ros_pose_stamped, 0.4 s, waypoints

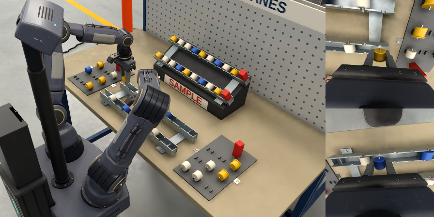R 356 -59 72, 0 0 -100, -1 100 0, 31. L 472 243 76, 0 0 -100, -1 100 0, 31. Base. Camera -319 -851 1025, 53 55 -65, 74 -67 4
right_pose: {position: {x: 0.3560, y: -0.0589, z: 0.0719}, orientation: {x: 0.005, y: -1.000, z: -0.001, w: 0.002}}
right_gripper: {position: 0.0314}
left_pose: {position: {x: 0.4715, y: 0.2427, z: 0.0755}, orientation: {x: 0.006, y: -1.000, z: 0.001, w: 0.000}}
left_gripper: {position: 0.0314}
base: {forward: 0.0000, left: 0.0000, turn_left: 0.000}

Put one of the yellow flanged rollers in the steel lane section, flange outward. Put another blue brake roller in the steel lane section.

right_pose: {position: {x: 0.3566, y: -0.0583, z: 0.0470}, orientation: {x: 0.005, y: -1.000, z: 0.000, w: 0.002}}
right_gripper: {position: 0.0000}
left_pose: {position: {x: 0.4730, y: 0.2427, z: 0.0481}, orientation: {x: 0.006, y: -1.000, z: 0.001, w: 0.001}}
left_gripper: {position: 0.0000}
base: {forward: 0.0000, left: 0.0001, turn_left: 0.000}
